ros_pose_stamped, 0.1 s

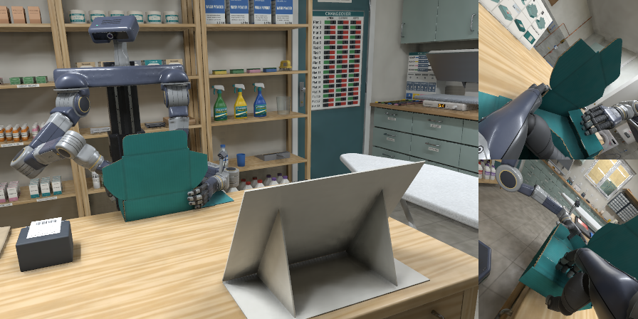R 481 -92 922, 1 12 -99, -3 99 12, 53, tips 15 15 124, 21 82 125, 4 83 125, -12 80 122, -28 84 110. L 493 108 919, -11 -99 1, -99 11 1, 96, tips 15 37 106, 21 -130 107, 4 -130 108, -12 -130 104, -31 -123 85. Base. Camera 1773 -190 1347, -90 36 -25, 38 92 -3
right_pose: {position: {x: 0.4808, y: -0.0921, z: 0.9219}, orientation: {x: -0.015, y: 0.998, z: 0.058, w: 0.005}}
right_gripper: {position: 0.0527}
right_thumb: {thumb_x: 0.0148, thumb_y: 0.0148, thumb_z: 0.1244}
right_index: {index_x: 0.0209, index_y: 0.0816, index_z: 0.1252}
right_middle: {middle_x: 0.0042, middle_y: 0.0833, middle_z: 0.1249}
right_ring: {ring_x: -0.0124, ring_y: 0.0797, ring_z: 0.1220}
right_little: {little_x: -0.0276, little_y: 0.0839, little_z: 0.1096}
left_pose: {position: {x: 0.4931, y: 0.1085, z: 0.9186}, orientation: {x: 0.473, y: -0.519, z: 0.473, w: 0.532}}
left_gripper: {position: 0.0960}
left_thumb: {thumb_x: 0.0151, thumb_y: 0.0365, thumb_z: 0.1061}
left_index: {index_x: 0.0212, index_y: -0.1297, index_z: 0.1069}
left_middle: {middle_x: 0.0041, middle_y: -0.1299, middle_z: 0.1083}
left_ring: {ring_x: -0.0124, ring_y: -0.1304, ring_z: 0.1042}
left_little: {little_x: -0.0305, little_y: -0.1230, little_z: 0.0852}
base: {forward: 0.0000, left: 0.0000, turn_left: 0.000}

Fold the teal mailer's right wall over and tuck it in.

right_pose: {position: {x: 0.4819, y: -0.0880, z: 0.9039}, orientation: {x: -0.015, y: 1.000, z: 0.025, w: 0.003}}
right_gripper: {position: 0.0457}
right_thumb: {thumb_x: 0.0148, thumb_y: 0.0204, thumb_z: 0.1239}
right_index: {index_x: 0.0209, index_y: 0.0777, index_z: 0.1252}
right_middle: {middle_x: 0.0043, middle_y: 0.0825, middle_z: 0.1256}
right_ring: {ring_x: -0.0124, ring_y: 0.0756, ring_z: 0.1217}
right_little: {little_x: -0.0276, little_y: 0.0797, little_z: 0.1095}
left_pose: {position: {x: 0.4934, y: 0.1066, z: 0.9076}, orientation: {x: 0.464, y: -0.502, z: 0.475, w: 0.554}}
left_thumb: {thumb_x: 0.0133, thumb_y: 0.0347, thumb_z: 0.1077}
left_index: {index_x: 0.0207, index_y: -0.1258, index_z: 0.1097}
left_middle: {middle_x: 0.0041, middle_y: -0.1306, middle_z: 0.1085}
left_ring: {ring_x: -0.0124, ring_y: -0.1304, ring_z: 0.1043}
left_little: {little_x: -0.0317, little_y: -0.1228, little_z: 0.0853}
base: {forward: -0.0001, left: 0.0000, turn_left: 0.000}
